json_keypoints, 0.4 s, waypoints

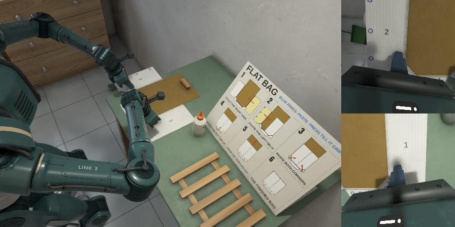R 496 -66 16, 40 7 -92, 18 -98 0, 0. L 497 162 16, 40 -6 -91, -16 -99 0, 0. Base. Camera 239 -613 837, 32 53 -79, 86 -51 1
{"right": {"points": [448.4, -73.8, 125.5, 494.1, -55.7, 15.6, 497.7, -75.4, 15.7]}, "left": {"points": [449.0, 170.0, 125.3, 495.5, 152.4, 15.6, 498.7, 172.1, 15.7]}, "base": [0.0, 0.0, 0.000]}

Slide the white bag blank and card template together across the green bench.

{"right": {"points": [420.9, -73.5, 114.9, 463.6, -55.7, 3.7, 467.2, -75.6, 3.7]}, "left": {"points": [421.5, 169.5, 114.9, 464.4, 152.2, 3.8, 467.8, 171.9, 3.8]}, "base": [0.1, 0.0, 0.000]}
